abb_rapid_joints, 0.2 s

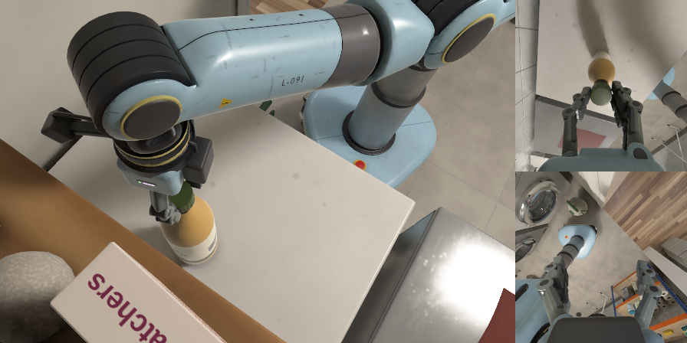R joints 14 146 131 -36 69 -157, 281 -331 402, 0 0 -100, 0 -100 0, 104. L joints 79 18 30 3 -109 138, 646 444 246, -1 1 -100, -43 -90 -1, 35. Torso joints 487. Camera 608 619 711, -12 -38 -92, -98 20 5
T_ROB_R: MoveAbsJ [14.0,145.6,130.8,-36.2,68.8,-156.8], vmax, fine, tool0;
T_ROB_R: g_MoveTo 104.0;
T_ROB_L: MoveAbsJ [79.5,18.4,30.1,3.1,-108.9,137.8], vmax, fine, tool0;
T_ROB_L: g_MoveTo 35.1;
Set_torso [487.3];

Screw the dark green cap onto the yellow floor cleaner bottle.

T_ROB_R: MoveAbsJ [14.0,145.7,130.8,-36.1,68.8,-156.8], vmax, fine, tool0;
T_ROB_L: MoveAbsJ [78.5,18.4,30.7,3.3,-108.3,137.9], vmax, fine, tool0;
T_ROB_L: g_MoveTo 0.0;
